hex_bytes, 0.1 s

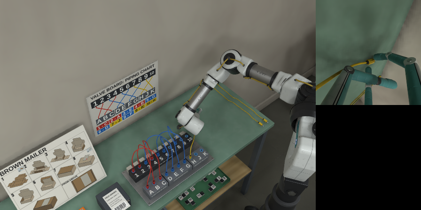R 155 1556 1353, 0 59 81, 0 -81 59, 49, tips 0 54 154, 17 10 199, -17 10 199. Base. Camera 1565, -1 74 67, 100 2 0

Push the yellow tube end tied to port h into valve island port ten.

7FC7FC803800800800B7B800800800800800800800800800800800800
